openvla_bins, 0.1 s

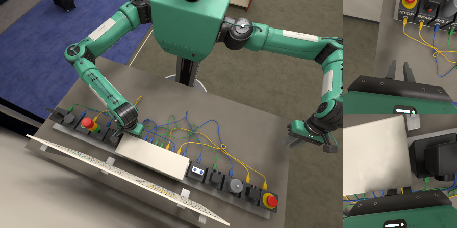R -190 110 778, -7 53 85, -93 -34 13, 14. L 488 127 645, -12 61 78, -93 -34 13, 21. Base. Camera 819, 2 -40 -91

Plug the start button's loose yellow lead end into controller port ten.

128 127 128 127 129 128 67 128 128 128 128 128 128 48 128 128 128
